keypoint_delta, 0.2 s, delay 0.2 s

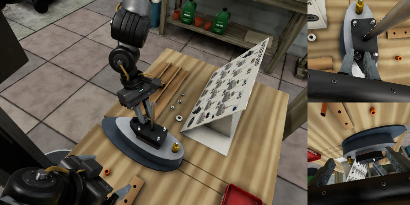R -87 477 160, 35 81 47, -80 0 60, 110. L 0 521 362, 30 90 -33, -73 -1 -68, 22. Base. Camera 1468, 4 77 63, 100 -5 0

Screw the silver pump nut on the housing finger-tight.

R500500500 L489501485533499520511499537 B500500500
